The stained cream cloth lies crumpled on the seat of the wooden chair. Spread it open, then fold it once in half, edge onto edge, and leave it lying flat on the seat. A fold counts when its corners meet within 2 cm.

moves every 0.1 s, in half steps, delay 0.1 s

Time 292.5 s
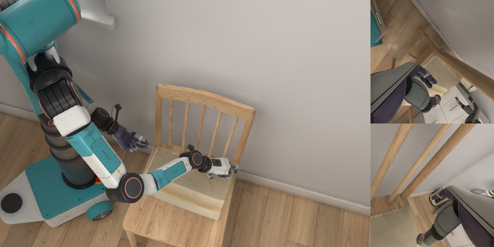C561 R551891403524596488595479524090t515495622i524599621m507599623r491532579l482532570e460811357 L468889436591492460492400502026t515473622i524432623m506432623r491469578l482468570e364837501

hold
hold
R469500496503488499500t500503500i500497501m500497500
R439498490506476502500t500506500i500494502m500494500
R422496487508470503500t500509500i500491502m500491500e470462437
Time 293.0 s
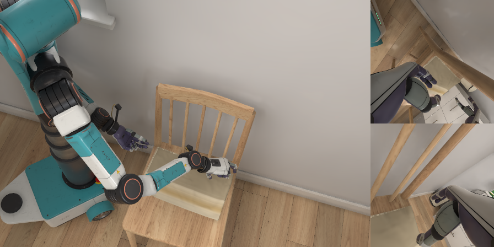C561 R548891403525596490594479527089t515495622i524599621m507599623r491532579l482532570e459810354 L468889436591492460492400502026t515473622i524432623m506432623r491469578l482468570e364837501

R418496489509470501500t500511500i500490502m500489500e466460439
R414498488511468502500t500511500i500489501m500489500
R412498487511466502500t500509500i500489501m500489500
R413500490511466502500t500507500i500490500m500489500
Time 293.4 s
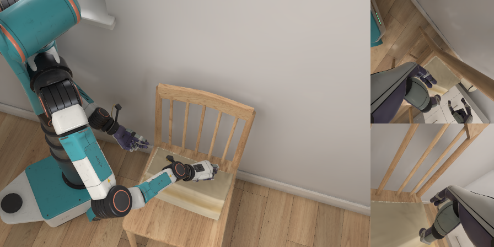C561 R530891401524597501586478547065t515507622i523587623m507587623r491532579l482532570e451802341 L468889436591492460492400502026t515473622i524432623m506432623r491469578l482468570e364837501

R415506494511466502500t500506500i500491500m500489500
R417516502510466499500t500506500m500494500
R418526508510468499500t500507500i500494500m500494500
R419532513511470498500t500508500i500495500
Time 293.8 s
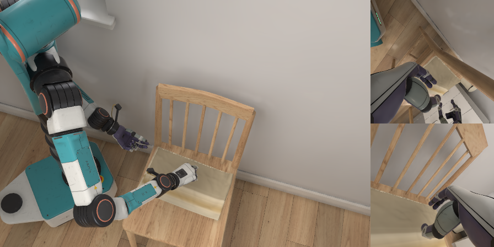C561 R512892400522597515571474566044t515515622i523575623m507574623r491532579l482532570e438800334 L468889436591492460492400502026t515473622i524432623m506432623r491469578l482468570e364837501

R423536518509470497500t500508500
R423540521509468497500t500501499i500495499m500496499r500499499l501500500
R425540522511468495500t500500499i500499500m500499500
R428538522509470497500t500500499r500500499
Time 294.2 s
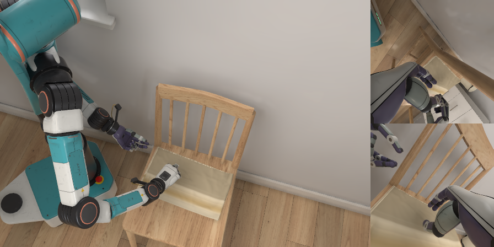C561 R494900404519595527553467579031t515523622i523570623m507570623r491532579l482532570e426808337 L468889436591492460492400502026t515473622i524432623m506432623r491469578l482468570e364837501

R432536519509472497500t500503500l500500501
R444530515508478498500
R458522513506484499500
R478512507503490499500
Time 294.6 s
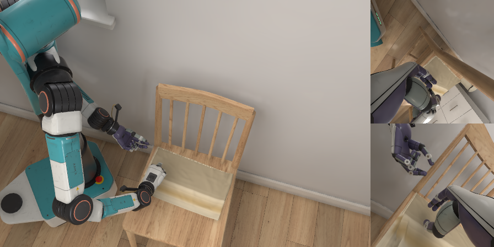C561 R479908409515592537535460585030t515524622i524570623m507570623r491532578l482532570e420814342 L468889436591492460492400502026t515473622i524432623m506432623r491469578l482468570e364837501

R492504502
hold
hold
R494500494492506504500t500501501i500495500m500497500
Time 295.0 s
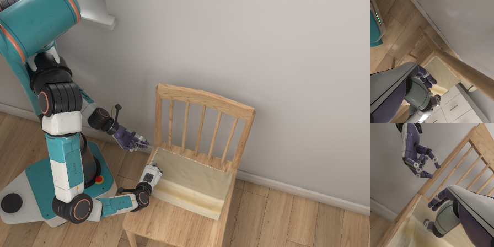C561 R476909409514591539531459586029t515525622i524570623m507570623r491532578l482532571e419815344 L468889436591492460492400502026t515473622i524432623m506432623r491469578l482468570e364837501

R490500486486512507500t500504500i500492499m500494499
R486500481480516508500t500505500m500494500
R487500479479516510500t500505500m500495500
R487502479478516512500t500504500i500499500
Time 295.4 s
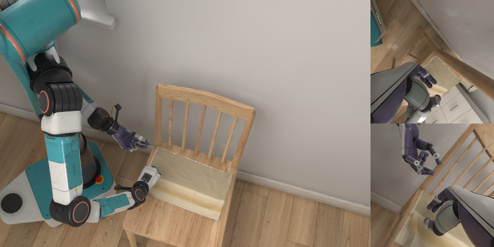C561 R474910406511596526541471587019t515529622i523562622m507564623r491532578l482532571e419811340 L468889436591492460492400502026t515473622i524432623m506432623r491469578l482468570e364837501

R486502481478518512500t500502499i500501500
R486502481481518511500t501508497i500497499m499496498r500499497l501500498
R486506481482516509500t500502500i501500500m499500500r500499500l500501500
R491508484484514509500t500504499i500499500m500498499r500499499
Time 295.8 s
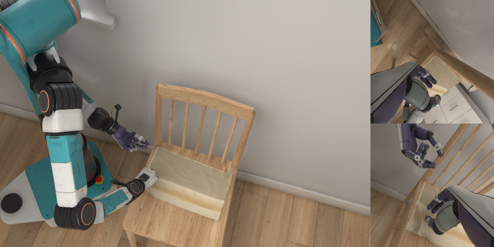C561 R471911401505599510554489584011t516535620i524561622m506561622r492531577l482532569e425804334 L468889436591492460492400502026t515473622i524432623m506432623r491469578l482468570e364837501

R493510486487512508500t500508498i499498500m500496499r500499496l501500498
R493510488491510506500t499498501i500502501m500501501r500501500l500500501
R494508491493506503500t500498501m500501501r500500501
R498504496496502502500t499494502i500502500m500504501
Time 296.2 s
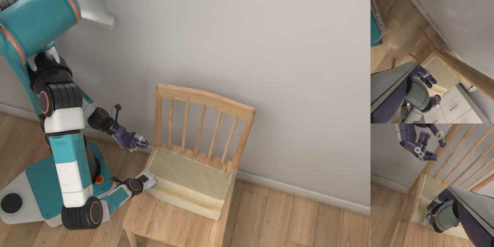C561 R469913398500600501561499579008t515537621i524562623m506559622r492531577l482532569e431801333 L468889436591492460492400502026t515473622i524432623m506432623r491469578l482468570e364837501

Rt500497501
Ri500499500
Rl501500500
R500500500
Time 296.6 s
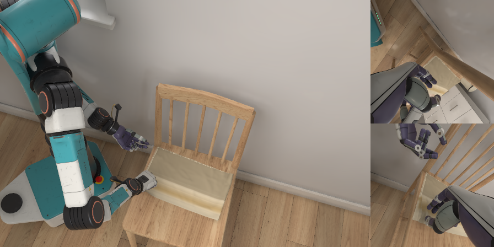C561 R469913397500600500562500579014t515533622i524562623m506562623r492531578l481532570e433801333 L468889436591492460492400502026t515473622i524432623m506432623r491469578l482468570e364837501

hold
R500502500
R500506500
R499510502
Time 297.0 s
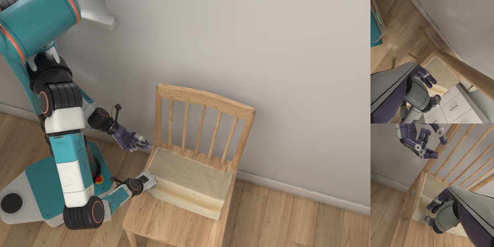C561 R469914397500600500562500579014t515533622i524562623m506562623r492531578l482532570e432801333 L468889436591492460492400502026t515473622i524432623m506432623r491469578l482468570e364837501

R499510502
R500510500
R501510498
R500508500
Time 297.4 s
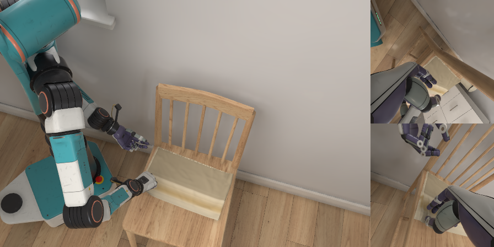C561 R469916397500600500562500579014t515533622i524562623m506562623r492531578l482532570e432803335 L468889436591492460492400502026t515473622i524432623m506432623r491469578l482468570e364837501

R499508502
R497508501
R498506499
R500504500
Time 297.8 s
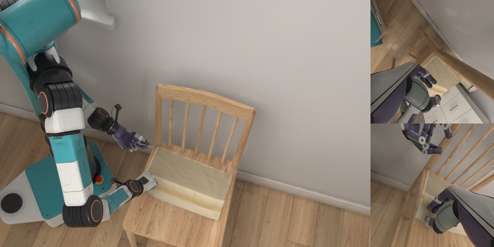C561 R468918397500600500562500579014t515533622i524562623m506562623r492531578l482532570e431805336 L468889436591492460492400502026t515473622i524432623m506432623r491469578l482468570e364837501

R499504502
R497504501
R498504499
hold
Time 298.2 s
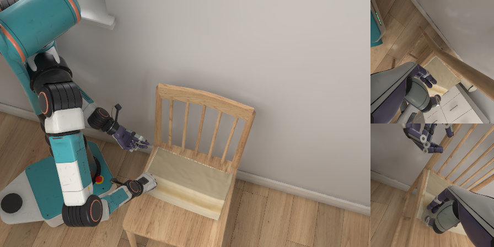C561 R468919398500600500562500579014t515533622i524562623m506562623r492531578l482532570e430806336 L468889436591492460492400502026t515473622i524432623m506432623r491469578l482468570e364837501

R500502500
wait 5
R500504500
hold
R498506499m501500501
Rt501499501
hold
hold
hold
Rm500501500
R498506499
R498502499
R500498500t501499500
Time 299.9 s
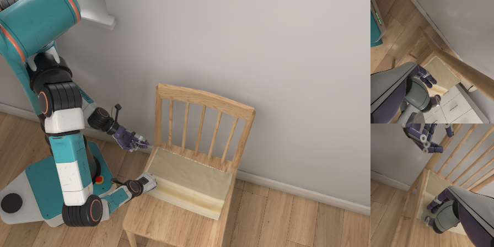C561 R468919398500600500562500579013t515533622i524562623m507562623r492531578l482532570e430806336 L468889436591492460492400502026t515473622i524432623m506432623r491469578l482468570e364837501

R500490500
R500480500
R500470500t499500500
R500466500
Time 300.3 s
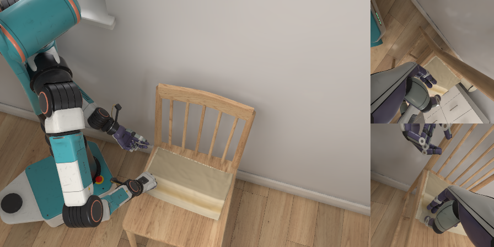C561 R468917398500600500562500579015t516532622i524562623m507562623r492531578l482532570e431804335 L468889436591492460492400502026t515473622i524432623m506432623r491469578l482468570e364837501

R500466500
R498468499
R500474500
R502480501
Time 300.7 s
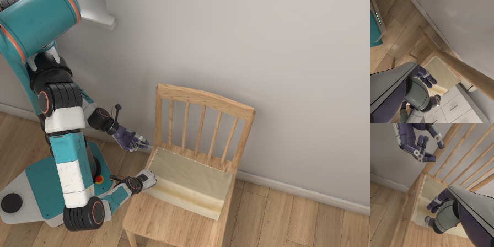C561 R468910397500600500562500579014t515532622i524562623m507562623r492531578l482532570e433798331 L468889436591492460492400502026t515473622i524432623m506432623r491469578l482468570e364837501

R500488500
hold
hold
R500500500
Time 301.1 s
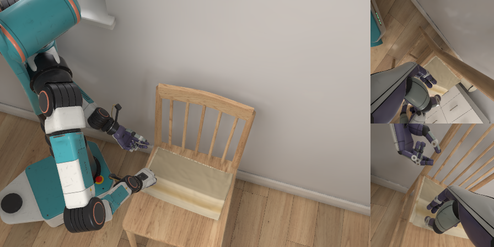C561 R468907398500600500562500579014t515533622i524562623m507562623r492531578l482532570e434796330 L468889436591492460492400502026t515473622i524432623m506432623r491469578l482468570e364837501

R504500501500502500500t500499500i500502500m499501500
R524494499501508498500t500496500i500505500m499505500e515498503
R549488499501514498500t500492500i500509501m500508500e527494503
R565486500500518500500t500490500i500512500m500511500
R570486499498522499500t500489500i500513500m500511500
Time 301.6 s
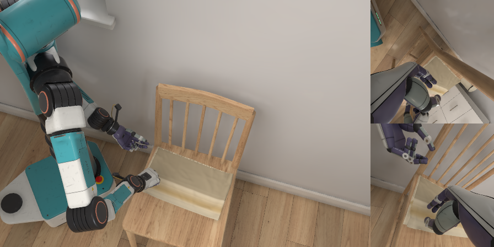C561 R474906398501600500566499575022t515529622i524567623m506566623r492531578l482532570e437795331 L468889436591492460492400502026t515473622i524432623m506432623r491469578l482468570e364837501

R573484498499522497500t500488500i500511499m500511500
R573482498499522497500t500488500i500510500m500511500
R575482500498522499500t500488500i500510500m500511500
R574484501500522500500t500488500i500510499m500511500
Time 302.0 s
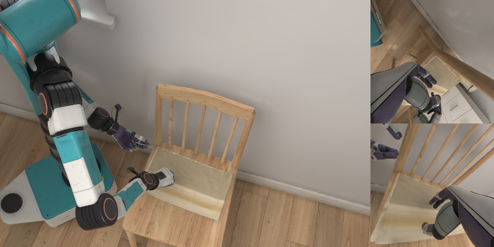C561 R490903397502600500578499563050t515515622i524581623m506580623r492531578l482532570e444795333 L468889436591492460492400502026t515473622i524432623m506432623r491469578l482468570e364837501

R573488503501522498500t500489500i500510499m500511500
R574492504499524497500t500489500i500510498m500511500
R574498508500524500500t500491500i500509498m500509500
R573504513500524500500
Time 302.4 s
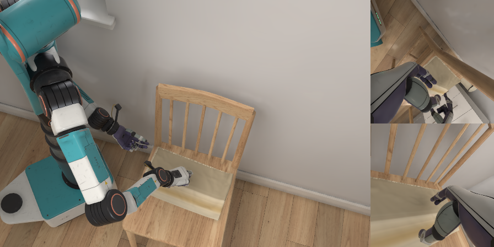C561 R507900398502600499587498548078t515501622i524594622m506594623r492531578l482532570e450797337 L468889436591492460492400502026t515473622i524432623m506432623r491469578l482468570e364837501

R574508516501524498500
R572512519501524498500
R572514519500524500500e529532551
R570514518500524500500
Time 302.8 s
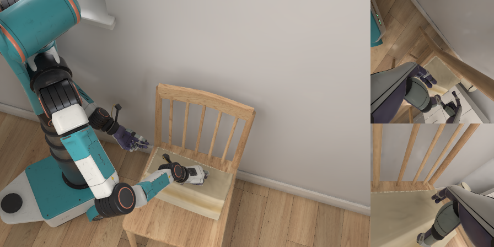C561 R523902401502600500595498532089t514495622i524599620m506599623r492531578l482532570e455804345 L468889436591492460492400502026t515473622i524432623m506432623r491469578l482468570e364837501

R571514516499522497500
R567516516498520499500
R558514515500518500500
R547516509500514500500
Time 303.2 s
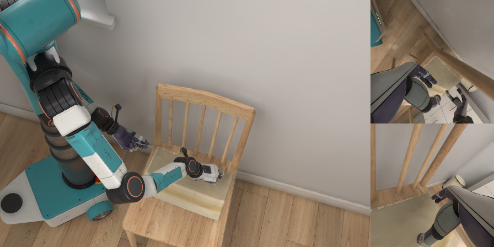C561 R538906405502600500599499515089t514495622i524599620m506599623r492531578l482532570e462810358 L468889436591492460492400502026t515473622i524432623m506432623r491469578l482468570e364837501

R535516504500508500500
R528516504499504497500
R521512502499504497500
R513510502
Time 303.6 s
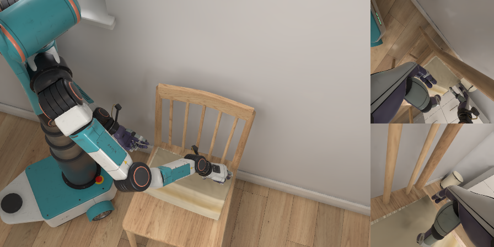C561 R547909407502600500600498508089t514495622i524599620m506599623r492531578l482532570e466814368 L468889436591492460492400502026t515473622i524432623m506432623r491469578l482468570e364837501

hold
R502502501
hold
hold
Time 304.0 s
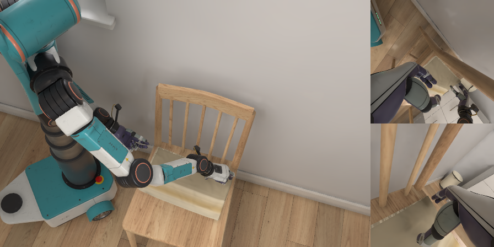C561 R549911407502600500600498507089t514495622i524599620m506599623r492531578l482532570e467815371 L468889436591492460492400502026t515473622i524432623m506432623r491469578l482468570e364837501

hold
R501504498501500503500
R501508498
R503510499501500503500
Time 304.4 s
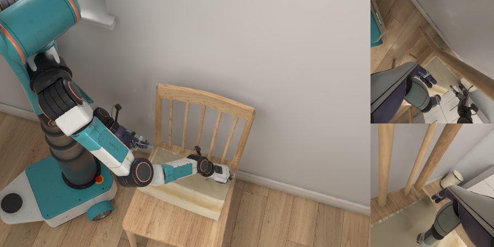C561 R549912407501600500600499507089t514495622i524599620m506599623r492531578l482532570e467815372 L468889436591492460492400502026t515473622i524432623m506432623r491469578l482468570e364837500

R500510500
R502510501501500503500
R503510499
R503510499
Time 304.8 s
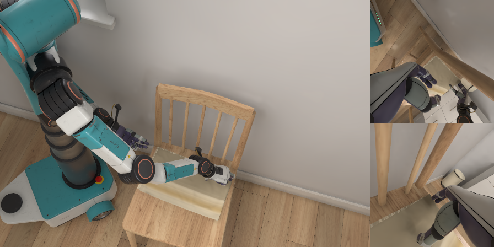C561 R549914407499600500600501506089t514495622i524599620m506599623r492531578l482532570e468815375 L468889436591492460492400502026t515473622i524432623m506432623r491469578l482468570e364837500

R500510500
R500510500
R500510500
R500510500
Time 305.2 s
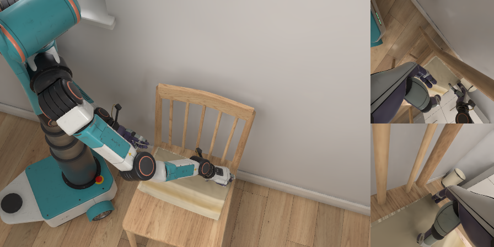C561 R550917407499600500600501506089t514495622i524599620m506599623r492531578l482532570e469816378 L468889436591492460492400502026t515473622i524432623m506432623r491469578l482468570e364837500

R498508499
R499506502
R500506500502500501500
R500506500
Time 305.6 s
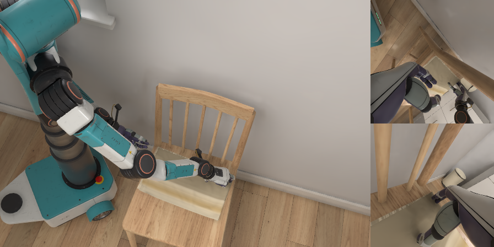C561 R550919407499600500600501507089t514495622i524599620m506599623r492531578l482532570e469817380 L468889436591492460492400502026t515473622i524432623m506432623r491469578l482468570e364837500

R499504497500500500500
R500502500
Rm500501500
hold
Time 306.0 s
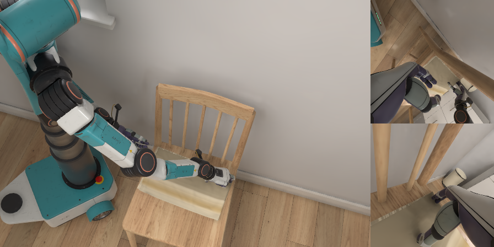C561 R550919407499600501600501507089t514495622i524599620m506599623r492531578l482532570e469817381 L468889436591492460492400502026t515473622i524432623m506432623r491469578l482468570e364837500

hold
R497502501
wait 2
R498504499
hold
R497506501
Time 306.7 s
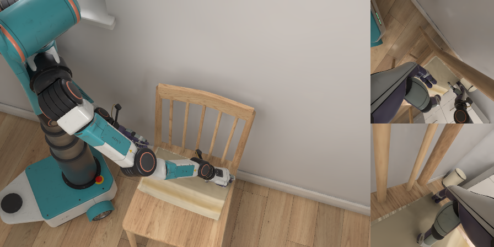C561 R550919407499600501600501507089t514495622i524599620m506600623r492531578l482532570e469817382 L468889436591492460492400502026t515473622i524432623m506432623r491469578l482468570e364837500

Rm500502500
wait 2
Rt501500499
R496502499
R496492499
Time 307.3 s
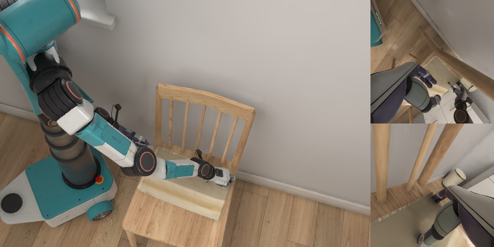C561 R550919407499600501600501507090t515495622i524599620m506600623r492531578l482532570e469817382 L468889436591492460492400502026t515473622i524432623m506432623r491469578l482468570e364837500

R498480499
R500464500t500500501
R498454499500500500500m500499500
R495446497499500497500e494476441
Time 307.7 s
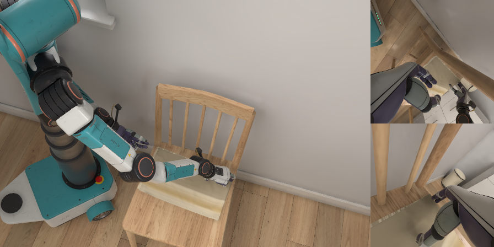C561 R550914407499600501600501507091t515495622i524599620m506601623r492531578l482532570e469816376 L468889436591492460492400502026t515473622i524432623m506432623r491469578l482468570e364837501

R490436493497500493500e490472436
R485426490497500491500e482470430
R482420488496500488500e478468428
R478416486496500485500
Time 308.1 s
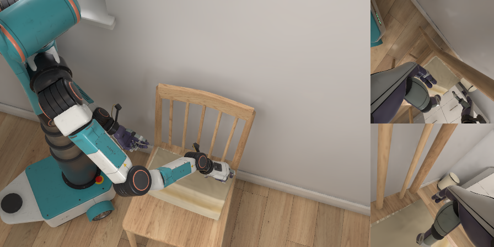C561 R547899405505600498600495506090t515495622i524599620m506600623r492531578l482532570e466810362 L468889436591492460492400502026t515473622i524432623m506432623r491469578l482468570e364837500

R478414486496500485500
R476412486497500483500
R472412484495500482500
R469412482493498481500
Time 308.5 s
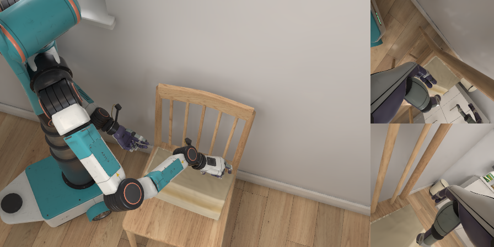C561 R542880402518598495598483507090t515495622i524599620m506600623r492531578l482532570e461802348 L468889436591492460492400502026t515473622i524432623m506432623r491469578l482468570e364838501

R469412482493498478500e487440451
R468412483494500479500
R471414483494500479500
R474428485494500484500
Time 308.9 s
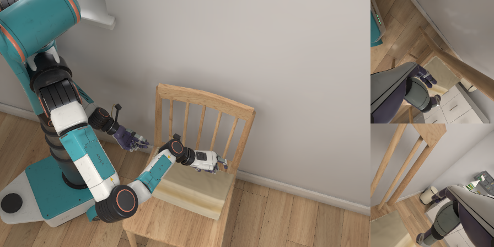C561 R536860398533594491594468508090t515495622i524599620m506600623r492531578l482532570e458789337 L468889436591492460492400502026t515473622i524432623m506432623r491469578l482468570e364837500

R481444489496500488500
R490468493498500492500
hold
hold
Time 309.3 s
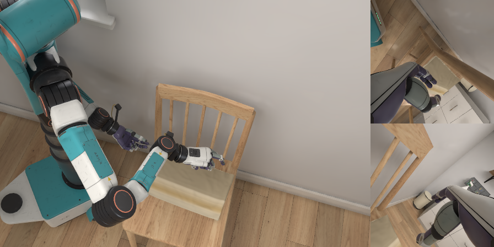C561 R533850396541591489591460509090t515495622i524599620m506600623r492531578l482532570e458779332 L468889436591492460492400502026t515473622i524432623m506432623r491469578l482468570e364837500

hold
hold
hold
hold
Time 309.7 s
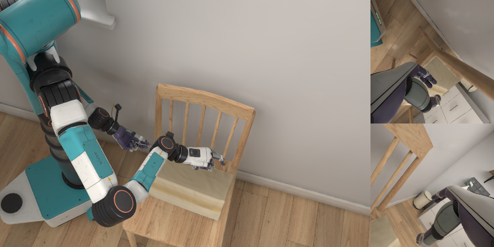C561 R533850396541591489591460509090t515495622i524599620m506600623r492531578l482532570e458779332 L468889436591492460492400502026t515473622i524432623m506432623r491469578l482468570e364837500

hold
hold
hold
